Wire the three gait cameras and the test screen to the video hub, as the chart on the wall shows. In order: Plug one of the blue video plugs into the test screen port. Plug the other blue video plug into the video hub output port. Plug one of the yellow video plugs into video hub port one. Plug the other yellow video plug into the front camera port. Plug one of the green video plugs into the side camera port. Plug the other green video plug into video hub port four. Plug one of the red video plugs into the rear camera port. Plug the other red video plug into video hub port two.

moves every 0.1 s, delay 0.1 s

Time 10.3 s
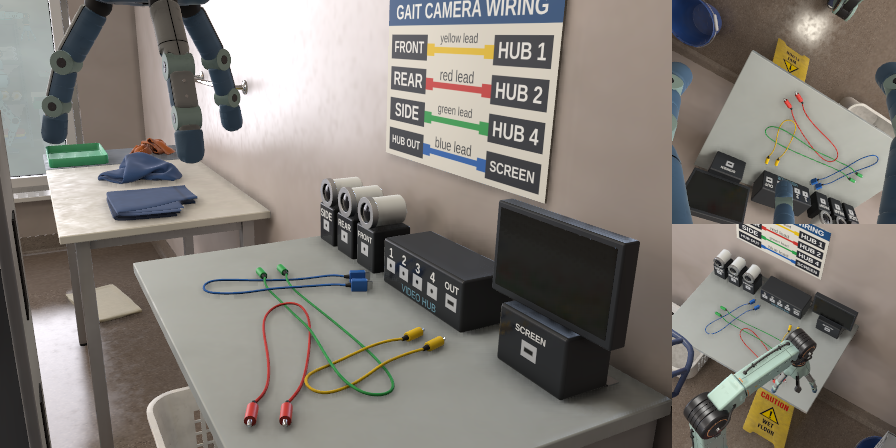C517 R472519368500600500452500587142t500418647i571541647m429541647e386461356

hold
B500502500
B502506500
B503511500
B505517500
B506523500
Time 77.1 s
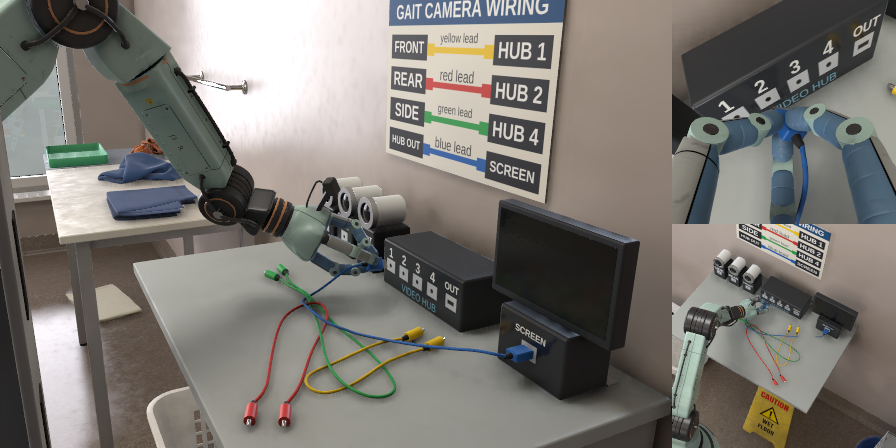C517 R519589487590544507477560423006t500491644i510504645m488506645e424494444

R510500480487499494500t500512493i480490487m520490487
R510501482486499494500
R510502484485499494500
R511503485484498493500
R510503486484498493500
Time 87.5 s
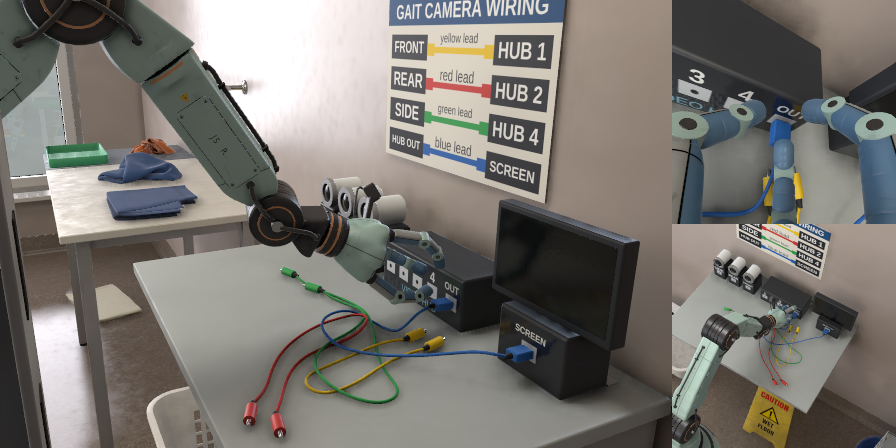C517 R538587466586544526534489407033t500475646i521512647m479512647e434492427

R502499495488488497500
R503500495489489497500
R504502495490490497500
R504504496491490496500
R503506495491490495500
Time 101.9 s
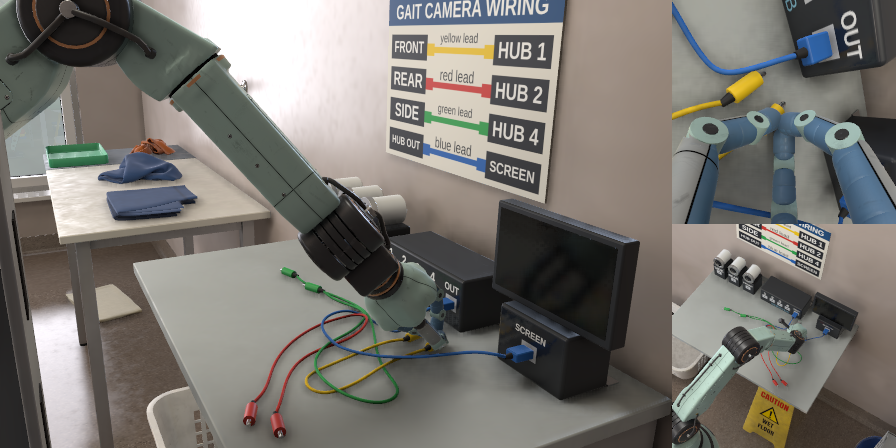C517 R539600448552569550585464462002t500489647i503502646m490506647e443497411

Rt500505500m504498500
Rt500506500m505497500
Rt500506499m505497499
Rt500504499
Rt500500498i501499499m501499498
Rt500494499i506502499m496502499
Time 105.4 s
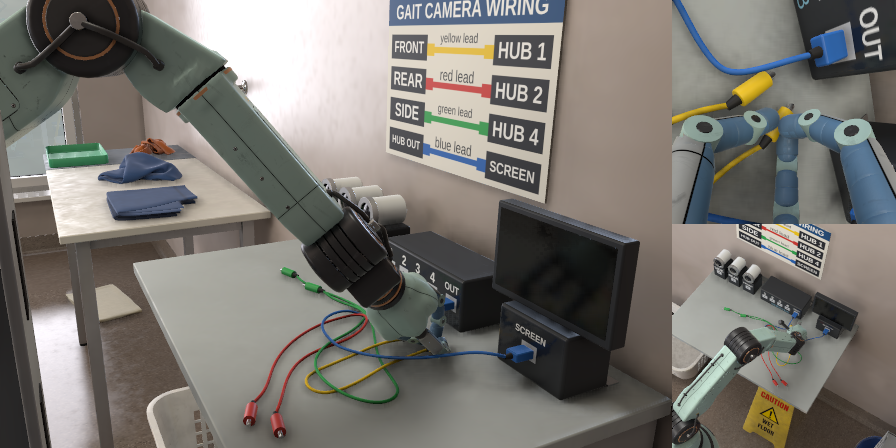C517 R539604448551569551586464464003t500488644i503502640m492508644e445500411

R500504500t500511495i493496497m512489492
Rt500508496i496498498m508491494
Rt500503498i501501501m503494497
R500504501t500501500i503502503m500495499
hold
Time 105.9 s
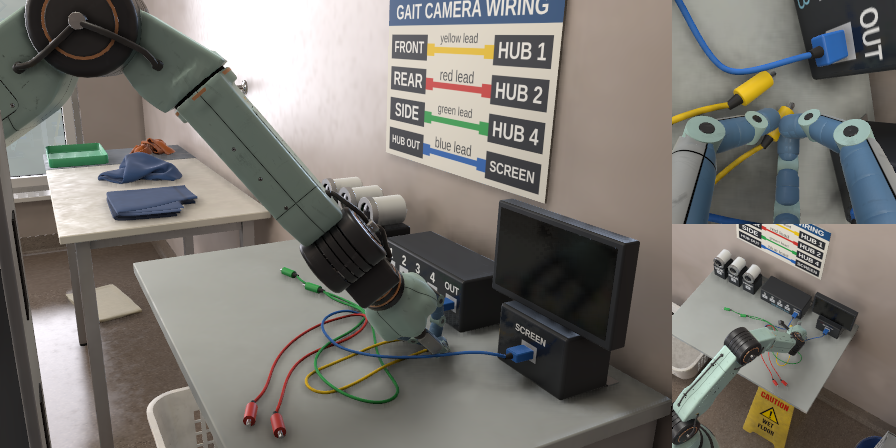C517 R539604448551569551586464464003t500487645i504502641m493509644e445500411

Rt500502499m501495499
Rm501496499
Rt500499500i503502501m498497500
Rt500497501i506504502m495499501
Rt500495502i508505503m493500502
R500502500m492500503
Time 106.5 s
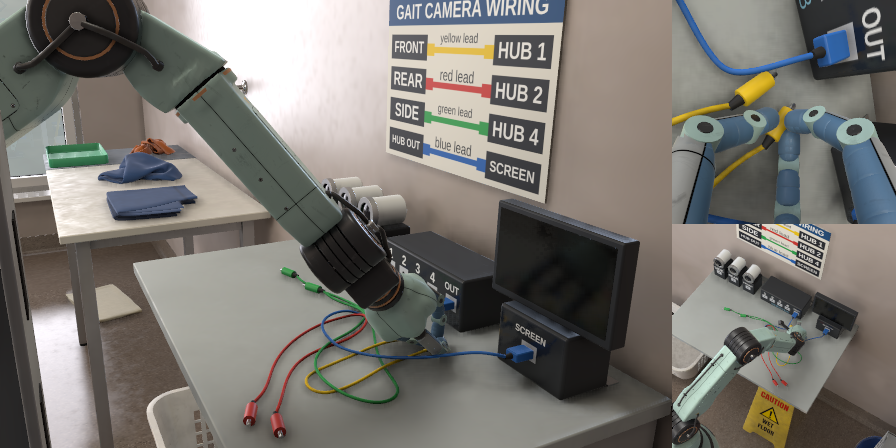C517 R539604448551569551586464464010t500486645i510506645m492510644e445500411

R501501499t500495502m492499503
R501500499501499499500t500494502m494498501
R499498498502498498500t500494502m495498501
R497498496502498498500t500495502
R496499493502498498500t500496502
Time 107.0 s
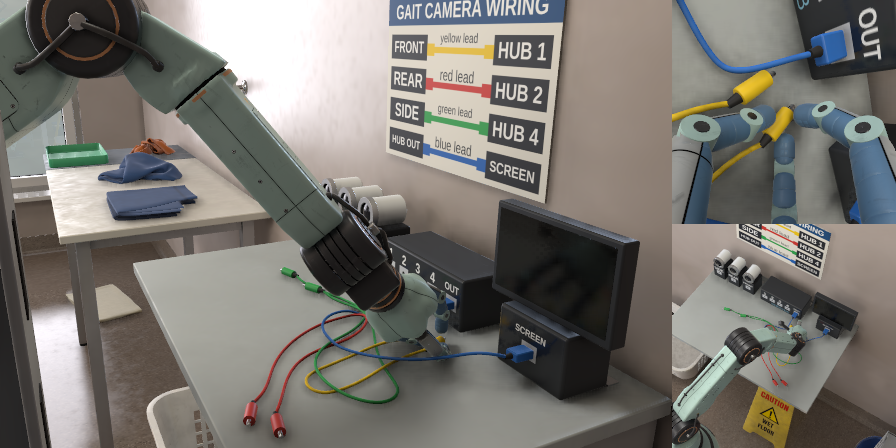C517 R539604448551568553586463465020t500482647i515509647m483509647e445500410

R495500492502498498500t500498501m499499500
R495500494502498498500
R497500497t500499500m501500500
Rt500501500m502501500
Rt500502499
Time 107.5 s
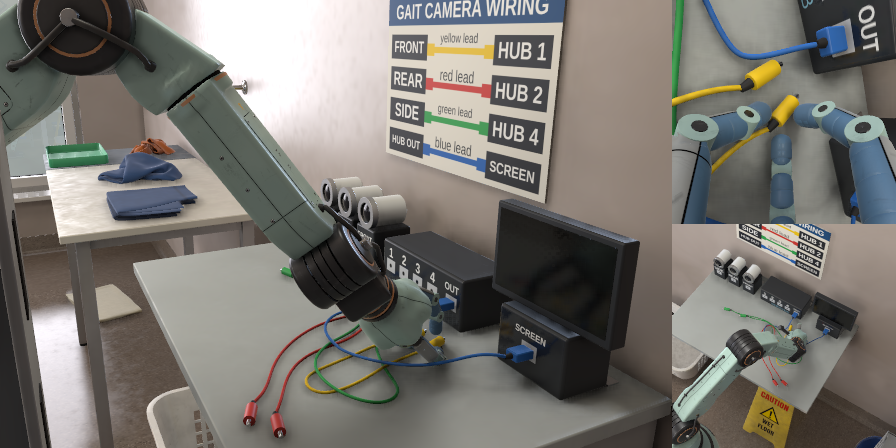C517 R537603445551564557586461466022t500480648i515509647m483508647e445499408

Rm502501499
Rt500502499
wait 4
R500502501501499500500t500501499i498499499m501499499
R499503501t500507497i491495495m508495496
R499503501500499500500t500503499i496497498m503498499
R500502501t500507497i491494495m509495495
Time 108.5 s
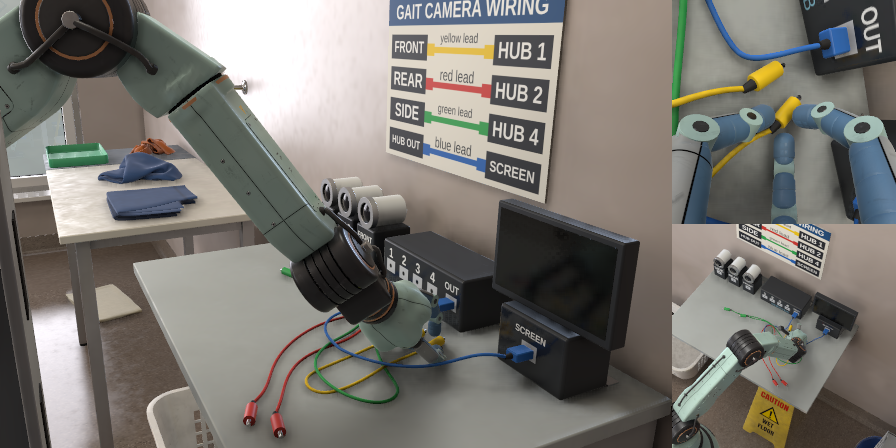C517 R537604445551564558586462466010t500486645i511506644m489507644e446500408

Rt500511495i486492492m514492492
Rt500496502i505503503m496502503
Rt500498501i502502502m499500501
Rt500500501i500501501m501499500
Rt500502500i498499500m502499500
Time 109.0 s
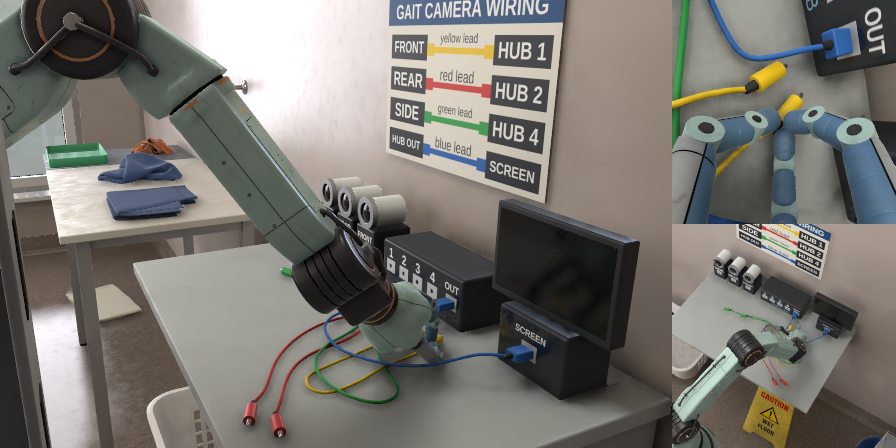C517 R537604445551564558586462467007t500487645i509505644m491505644e446500408

Rt500501500i500500501m500500501
hold
Rm500499500
Rt500501500
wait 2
R500500500i499499500m501499500
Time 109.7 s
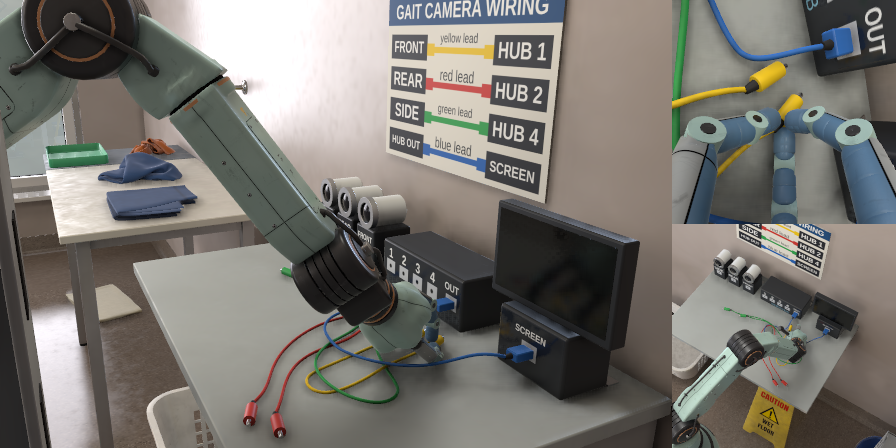C517 R537604445551564558586462467005t500488645i508505645m491506645e446500408

R500499500
R500496500
R499494500t500502500
R499494500
R500494500m501499499
R500496500i499500500m502499500
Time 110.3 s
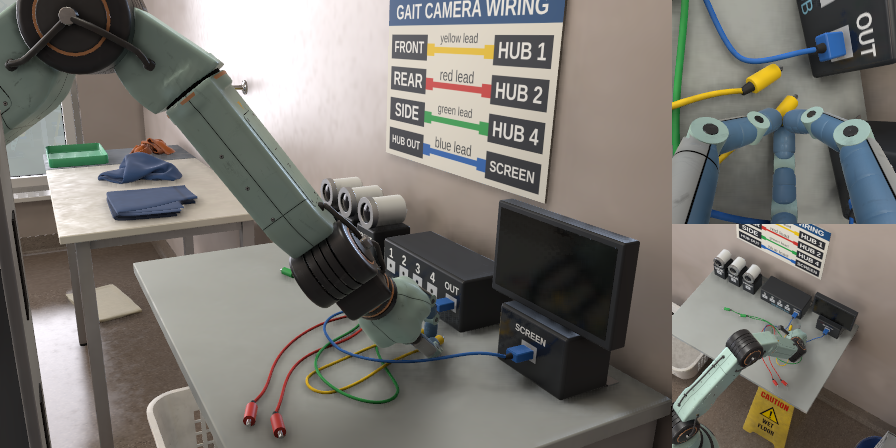C517 R536602446551564558586462467003t500490645i507504645m492505645e445498408

R500497500t500498501i503502502m498501502
hold
Rm498501501
hold
hold
Rt500493500i506504500m494504500
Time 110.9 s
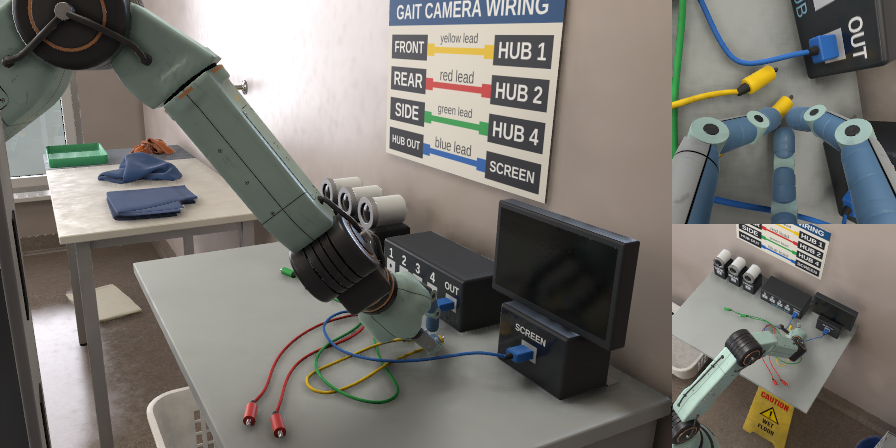C517 R536601446551564558586462467007t500488646i510506647m490506647e444498408

hold
hold
Rm497501500
R501500501
R502500502500501500500
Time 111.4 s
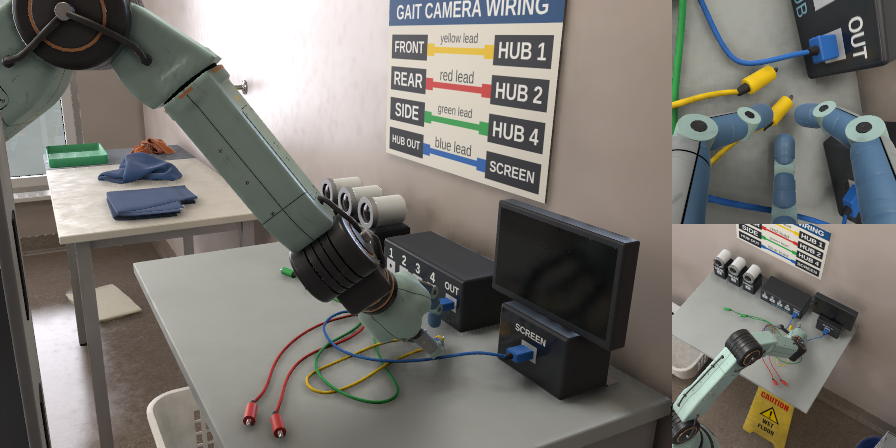C517 R536601446551564558586462467021t500481646i516509647m484509647e444498408

R503501504501503499500
R503502506501504499500
R503504506
R503506504500501500500
R502506502
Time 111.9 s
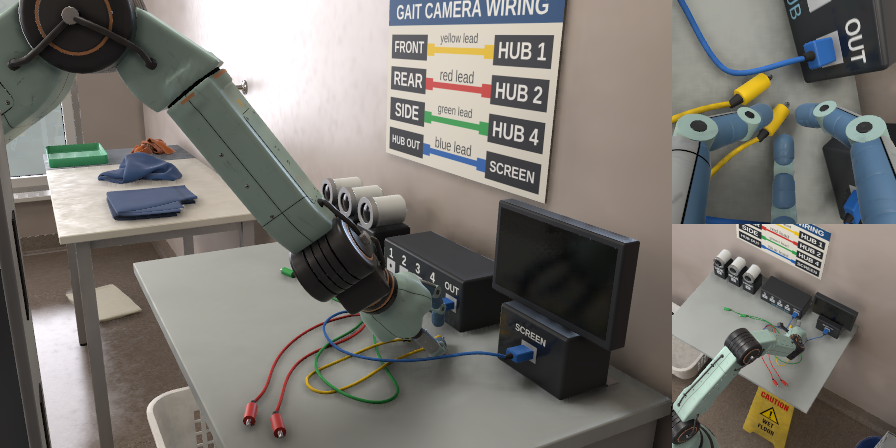C517 R538602448553563556585461463021t500481646i516509647m484509647e445499409

R501505501
R501503500
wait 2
Rt500501500i497498499m502499499
Rt500503498i494496497m506497497
Rt500503499
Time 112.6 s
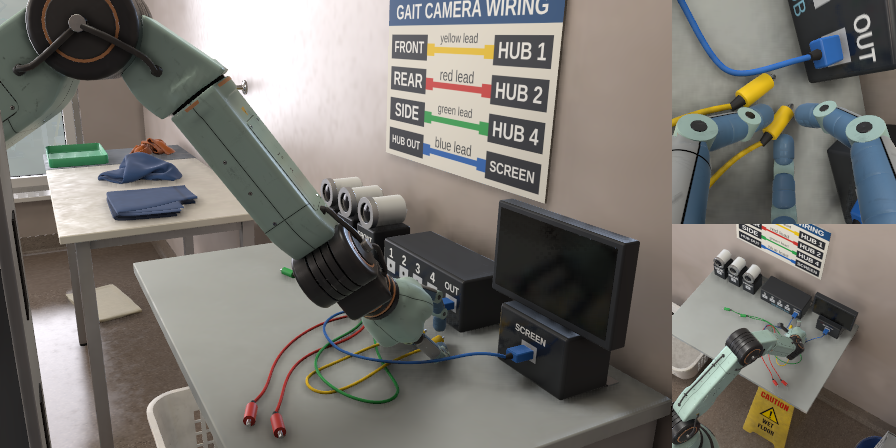C517 R538604448554563556584461463019t500483646i515509646m485509646e446500410

hold
Rt500501500i500500501m501499500
Ri501500501
hold
R500499500i499500500
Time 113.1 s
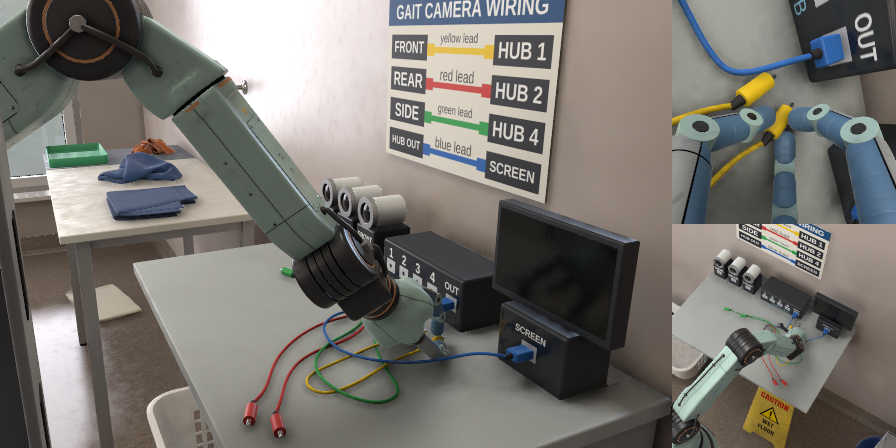C517 R539604448554563556584461463013t500484645i511506645m488508645e446501410

R500498500
R500496500
R499494500
R499493500
R499492500
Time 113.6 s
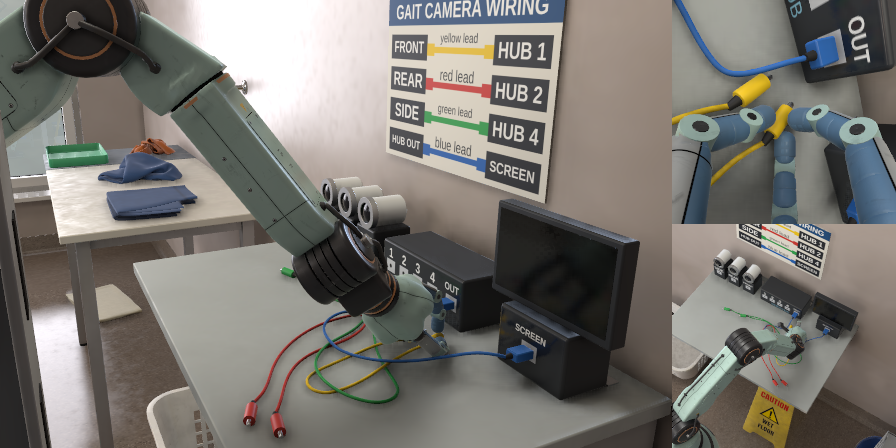C517 R538602448554563556584461463013t500484645i510506645m488508645e445499410

R499493500
R500496500
R500498500
hold
hold
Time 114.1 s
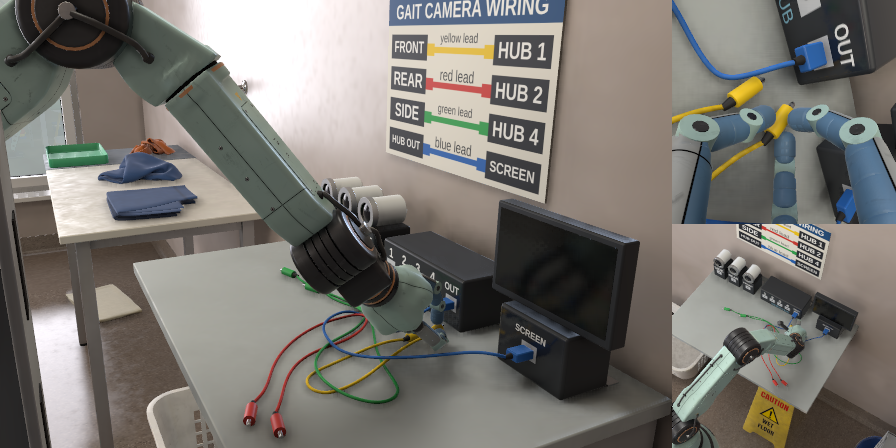C517 R538599448554563556584461463013t500484645i510506645m488508645e444498409

hold
R500497500500501500500
R499494500
R497489500499501500500
R496486501499502501500
R495486505499503501500
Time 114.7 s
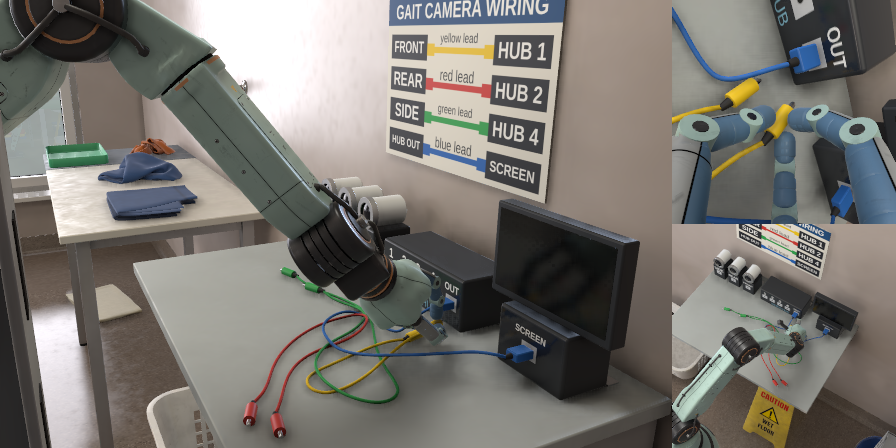C517 R537596448554564554584461462013t500484645i510506645m488508645e441494410

R495488509499504501500
R493491514499506501500
R490493518500507500500
R489496521500506500500
R489497523500506500500
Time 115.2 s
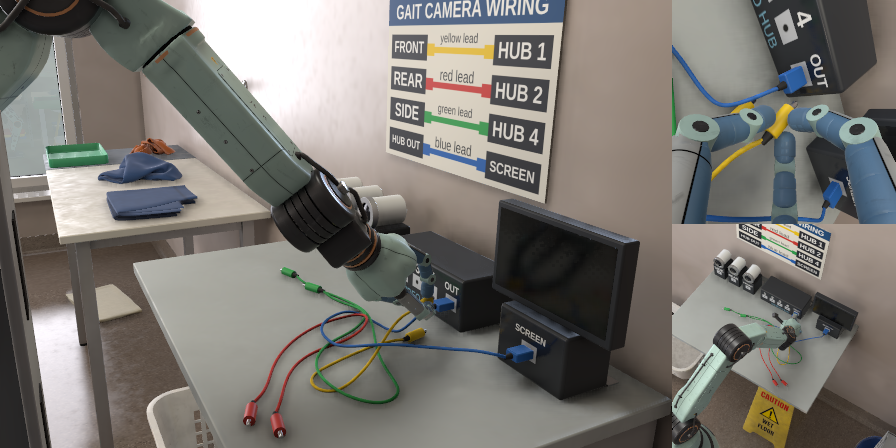C517 R533591455559565548580462454013t500484645i510506645m488508645e435489415

R488498523500507500500
R487498523500506500500
R488499522500505500500
R489500521500505500500
R490501521500504500500
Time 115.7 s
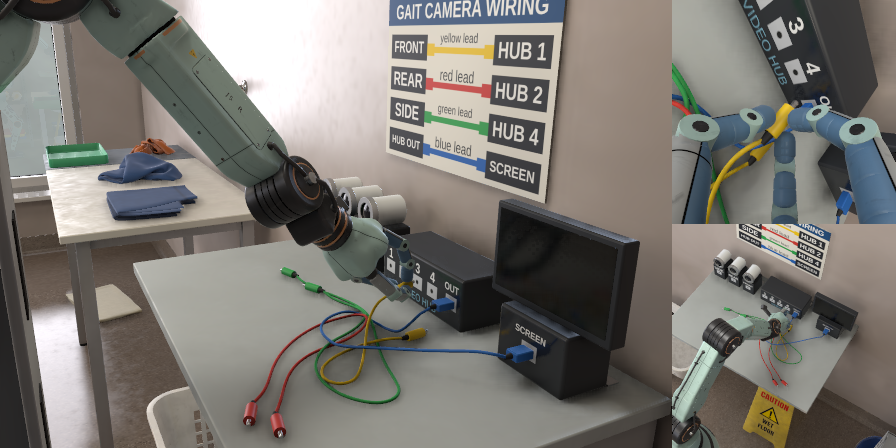C517 R527590467564565542575462445013t500484645i510506645m488508645e430486422

R491502522500504500500
R491503523500504500500
R491504524500504500500
R492504523500504500500
R493504522500503500500
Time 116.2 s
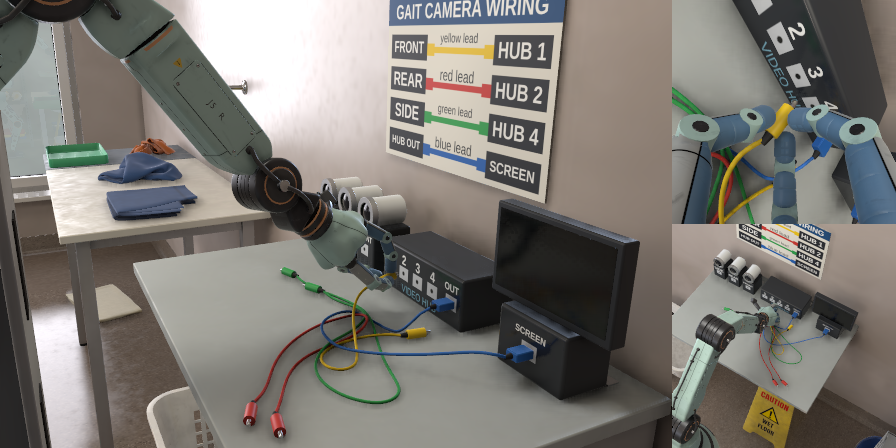C517 R522591479567565537570462440013t500484645i510506645m488508645e427487429

R493504522500503500500
R494503521500503500500
R494503522500503500500
R496503522500503500500
R499504522
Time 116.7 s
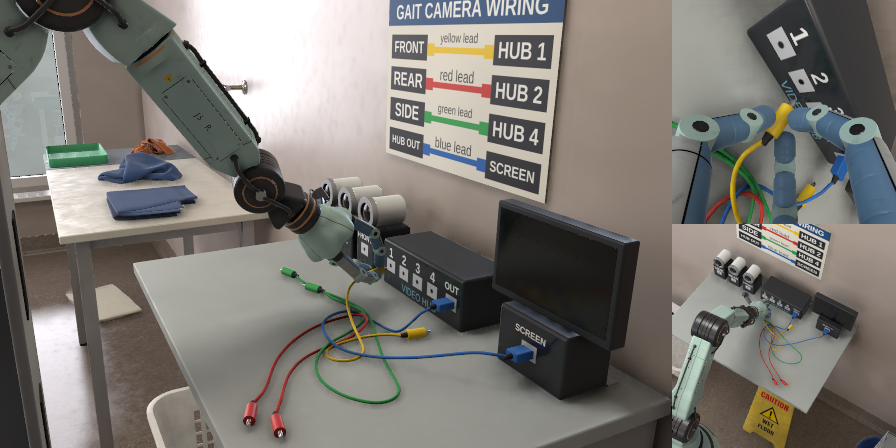C517 R519593490568565533567462436013t500484645i510506645m488508645e426490436

R502505522501502500500
R504504520
R504503517500501499500
R503502510
R502501505
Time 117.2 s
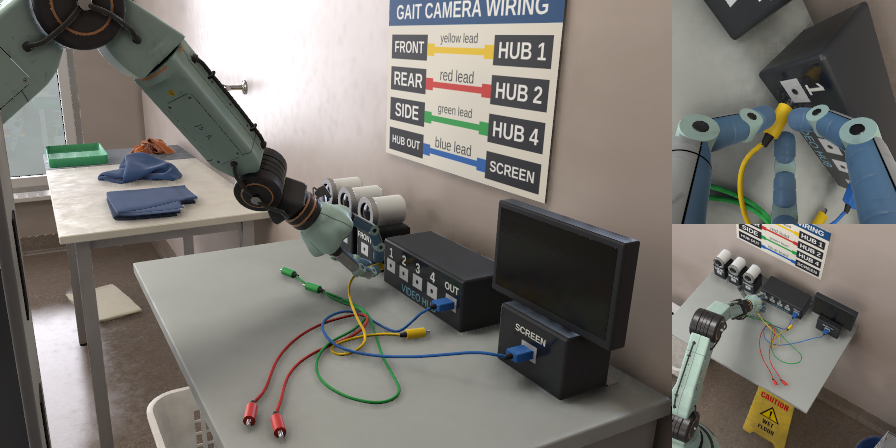C517 R520595501570565531565462434013t500484645i510506645m488508645e428495442

R501500502
hold
hold
hold
hold
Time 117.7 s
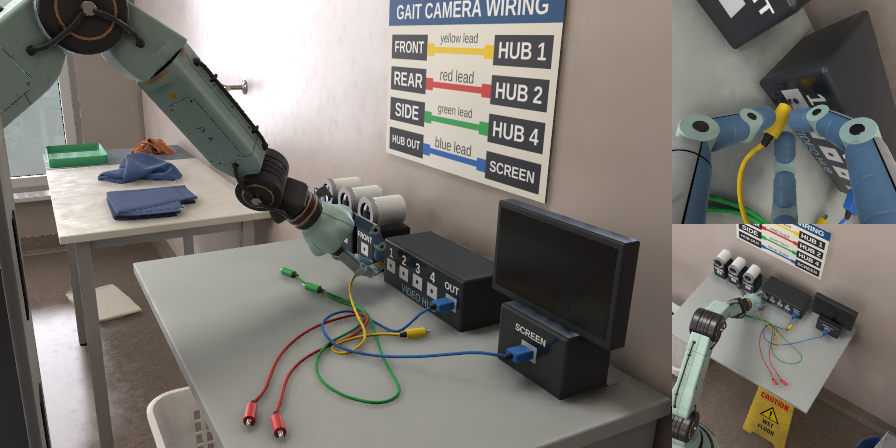C517 R520596502570564531565462434013t500484645i510506645m488508645e428495442

hold
hold
hold
hold
hold
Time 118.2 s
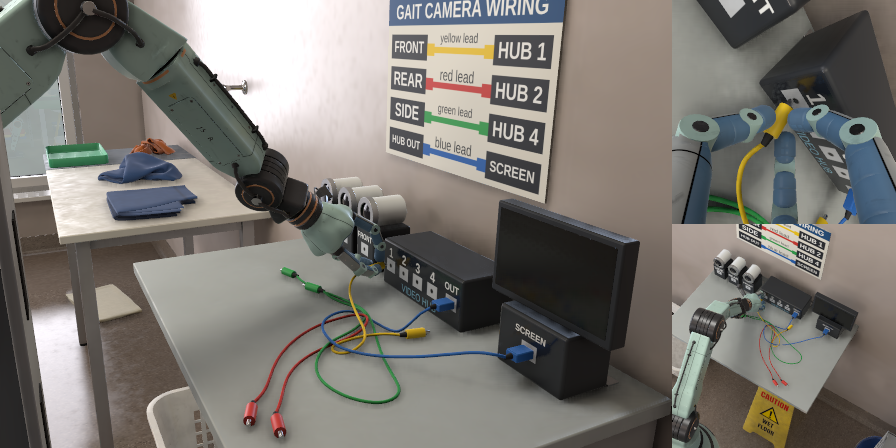C517 R520596501570564531565462434013t500484645i510506645m488508645e428495442

hold
hold
hold
hold
hold
hold
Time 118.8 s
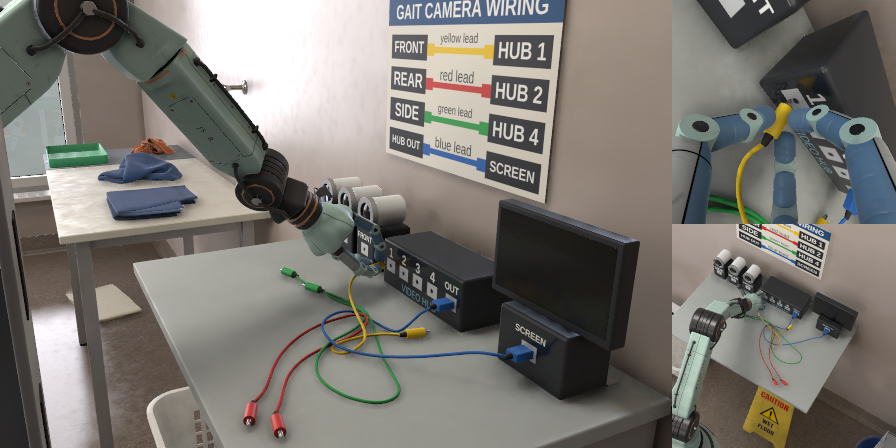C517 R520596501570564531565462434013t500484645i510506645m488508645e428495442

hold
hold
hold
hold
hold
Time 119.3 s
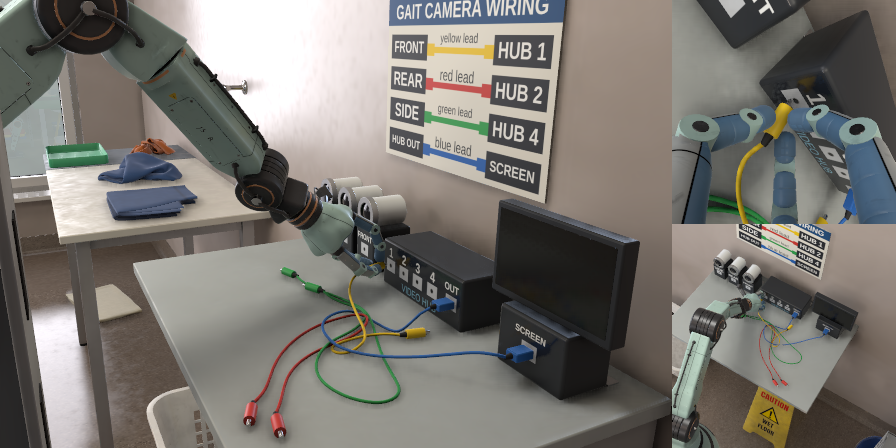C517 R520596501570564531565462434013t500484645i510506645m488508645e428495442

R500500500500501501500
R500500500499503501500
R502500500499505502500
R503500501499506502500
R502499501498507502500m501498500
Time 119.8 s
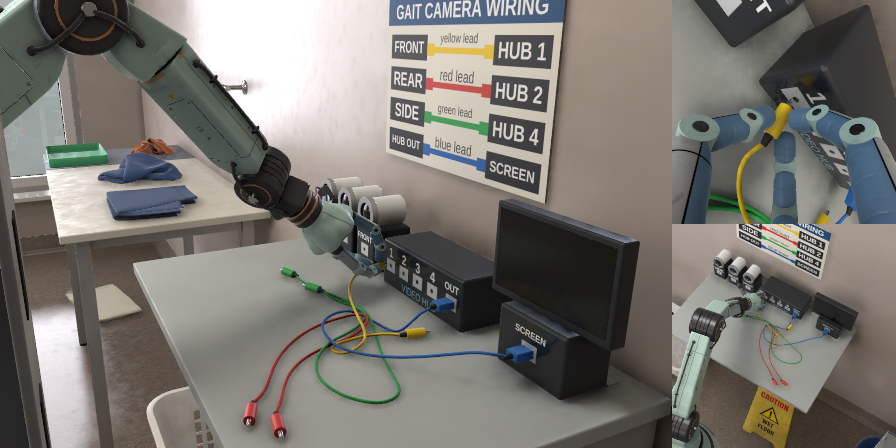C517 R521596501570566527562462431013t500484645i510506645m488508645e428496443

R501499500498507503500
R500500501499505503500
R499501500499503502500t500502500m502498499
hold
R500500500i500499500
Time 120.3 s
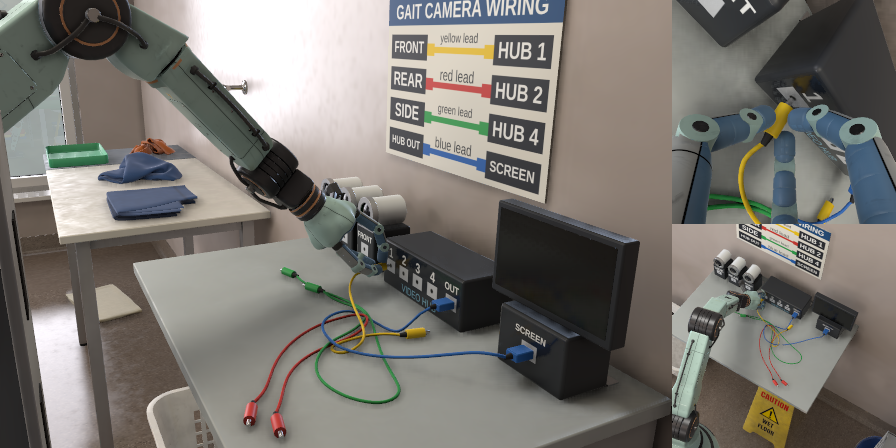C517 R521596501569570519557463427012t500484646i510506645m488508646e427497445

Ri499499500
Rm502497499
hold
Rt500502500
Rt500503499m502498499
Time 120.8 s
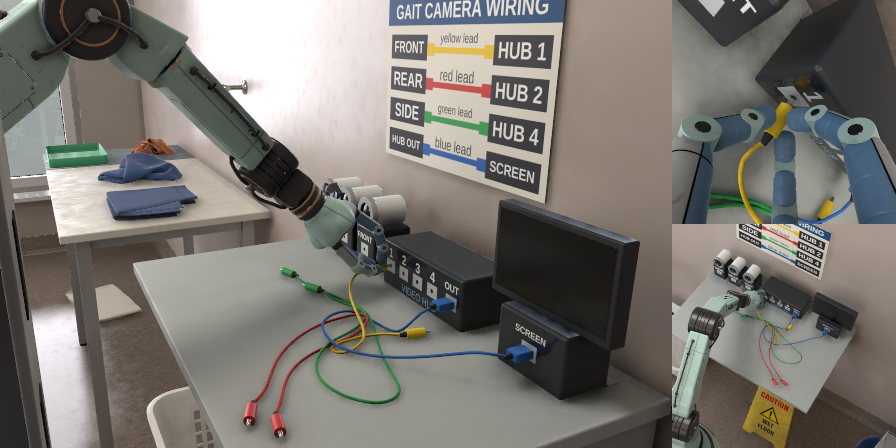C517 R521596501569570519557463427011t500484646i509505645m488508646e427497445

hold
hold
Rt500501499i501500500m501498499
Rt500501500i501501501m500498500
Ri502501501
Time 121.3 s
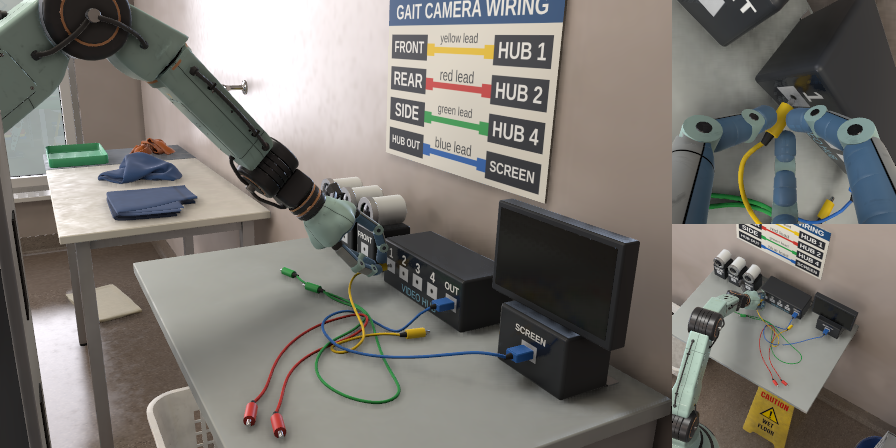C517 R521596501569570519557463427011t500485646i510505645m488508646e427497445

Ri501501501
Rm501498499
hold
hold
Rt500501500m501499500
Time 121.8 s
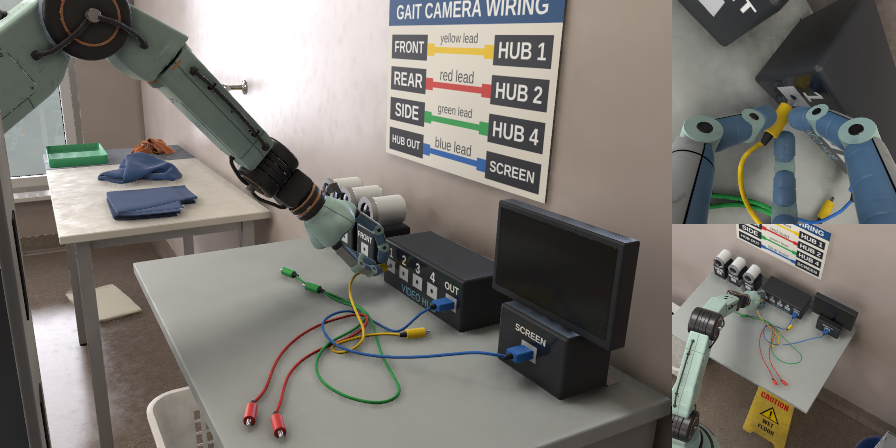C517 R521596501569570519557463427013t500484646i511506646m488508646e427497445

Ri501500500
hold
hold
hold
Rm500499499
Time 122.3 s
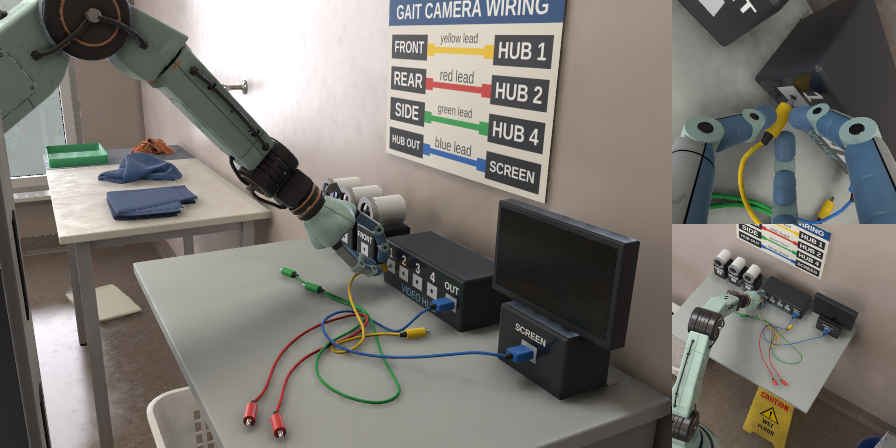C517 R521596501569570519557463427013t500484647i512506646m487508647e427497445

Rt500500499
hold
hold
hold
Rt500503500i498499499m503498499
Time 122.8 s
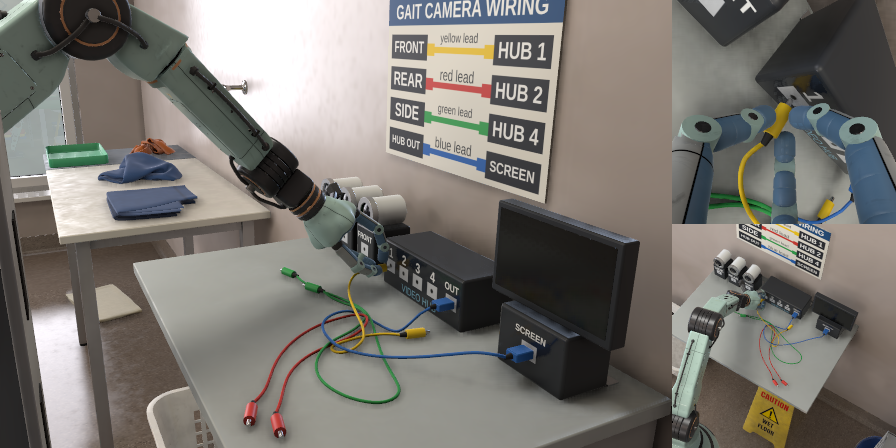C517 R521596501569570519557463427014t500484646i512506646m487508646e427497445

Rt500504499i497498498m505497498
hold
Rt500502499i499499500m503497499
Rt500501500i501501501m501498500
Rm500498500
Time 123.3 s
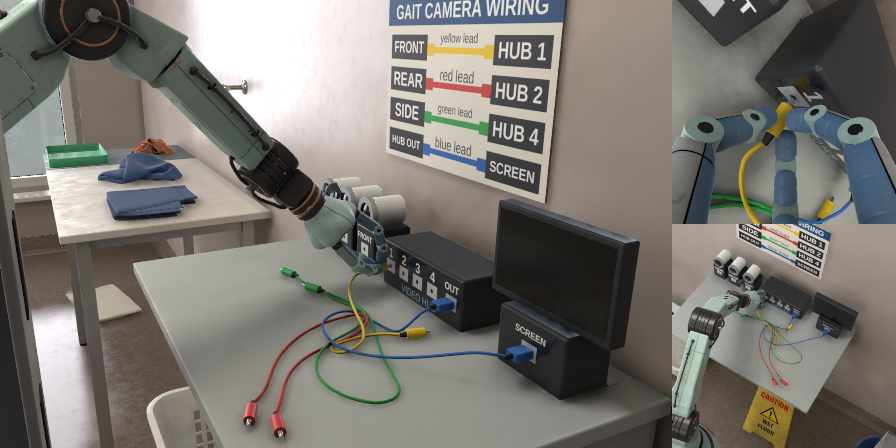C517 R521596501569570519557463427010t500485646i509505645m489508646e427497445

R500500501t500501500
R501500501i501501501
R502500501t500501500m500499500
R502500500i501501501
R502500501t500499500i503501501m498500501
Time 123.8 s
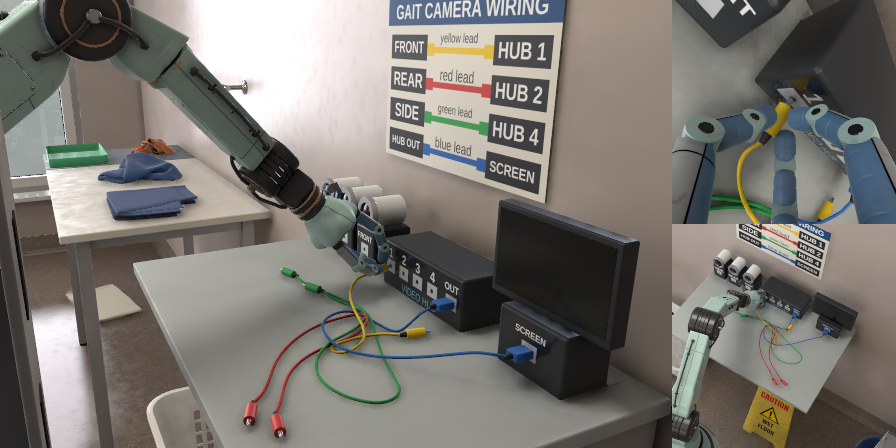C517 R521596502569570519557463427011t500485647i511506646m489507646e427497445

R502500501i503502500m498501500
Ri502501500
hold
hold
Rt500497500i503502500m497501500
R500499500500499499500
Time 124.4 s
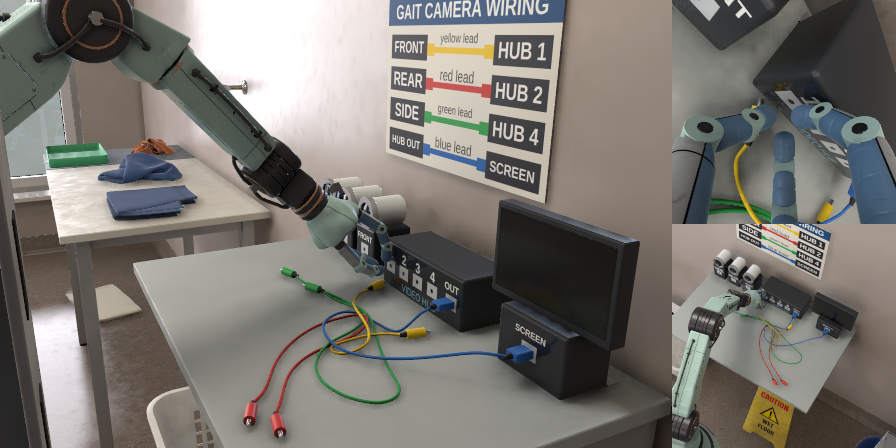C517 R522596502569570519557463427015t500484647i513508646m487508646e428497445

R500499499501496498500
R500500498502494498500m499501500
R499501497502493497500
R498501498502492497500
R498502498502490497500
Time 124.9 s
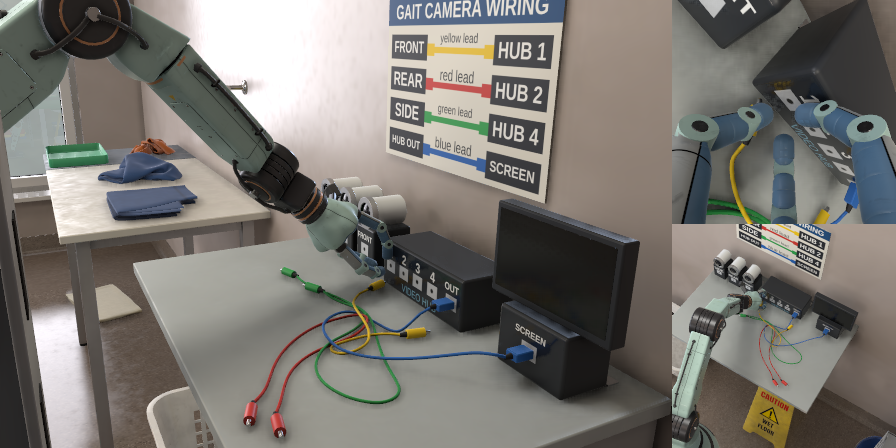C517 R522596501570566527562462432021t500481647i516509646m484509646e428496443

R498502498501490498500
R498502498501490498500
R499502498502490498500
R499503498502490498500
R499503499501490499500
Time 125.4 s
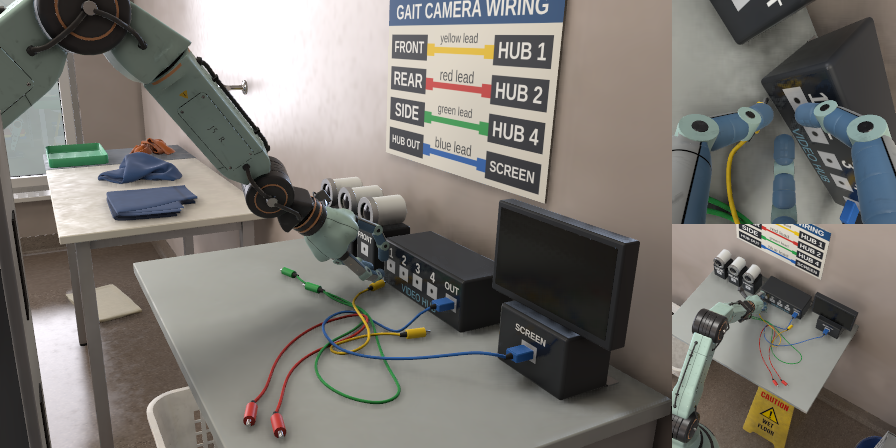C517 R521597501566563541572461443021t500481647i516509646m484509646e430495439

R500503499500490499500
R500503500500490499500
R501504500501490500500
R501504501501490500500
R501506500500491500500
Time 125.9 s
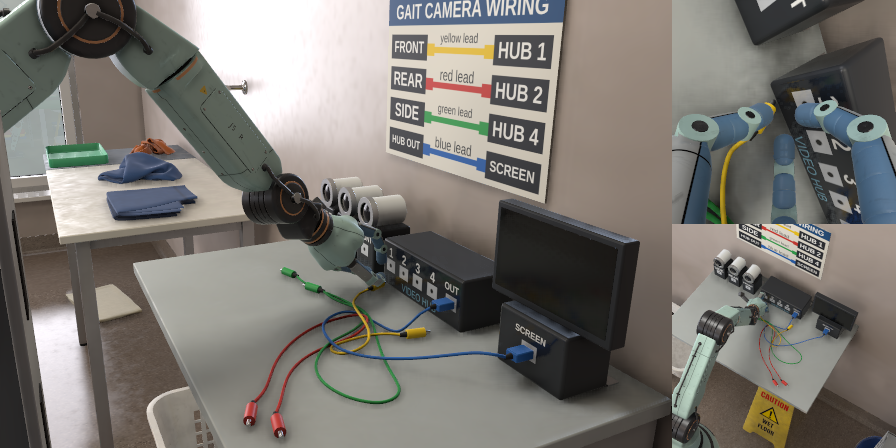C517 R521598501559561553581461456021t500481647i516509646m484509646e434497436

R501506500500493500500
R501505501500495500500
R501502501500497500500
hold
hold
